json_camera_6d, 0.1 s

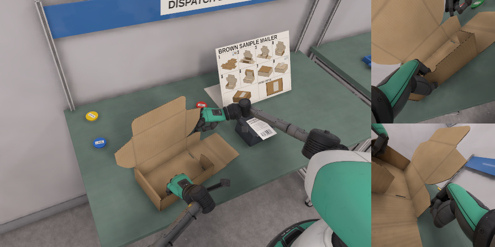R 45 30 1187, -60 59 54, -78 -31 -54, 0, tips 21 44 81, 17 48 124, 6 43 74, -10 40 66, -22 39 60. L -14 248 1015, -12 59 80, 50 73 -47, 0, tips 16 -41 123, 20 -53 126, 5 -52 124, -13 -50 122, -28 -49 109. Base. Camera 1834, 7 -67 -74
{"right": {"position": [0.045, 0.030, 1.187], "rotation": [0.147, 0.748, -0.648, -0.784, -0.311, -0.537], "gripper": 0.000, "thumb": [0.021, 0.044, 0.081], "index": [0.017, 0.048, 0.124], "middle": [0.006, 0.043, 0.074], "ring": [-0.010, 0.040, 0.066], "little": [-0.022, 0.039, 0.060]}, "left": {"position": [-0.014, 0.248, 1.015], "rotation": [0.858, -0.346, 0.379, 0.500, 0.730, -0.466], "gripper": 0.000, "thumb": [0.016, -0.041, 0.123], "index": [0.020, -0.053, 0.126], "middle": [0.005, -0.052, 0.124], "ring": [-0.013, -0.050, 0.122], "little": [-0.028, -0.049, 0.109]}, "base": [0.000, 0.000, 0.000]}

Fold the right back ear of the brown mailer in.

{"right": {"position": [0.050, 0.036, 1.183], "rotation": [0.147, 0.747, -0.649, -0.784, -0.312, -0.536], "gripper": 0.000, "thumb": [0.021, 0.044, 0.081], "index": [0.017, 0.048, 0.124], "middle": [0.007, 0.043, 0.074], "ring": [-0.010, 0.040, 0.066], "little": [-0.022, 0.039, 0.060]}, "left": {"position": [-0.014, 0.254, 1.020], "rotation": [0.856, -0.347, 0.384, 0.505, 0.723, -0.471], "gripper": 0.000, "thumb": [0.020, -0.073, 0.106], "index": [0.020, -0.032, 0.115], "middle": [0.005, -0.044, 0.121], "ring": [-0.012, -0.045, 0.120], "little": [-0.027, -0.049, 0.109]}, "base": [0.000, 0.000, 0.000]}
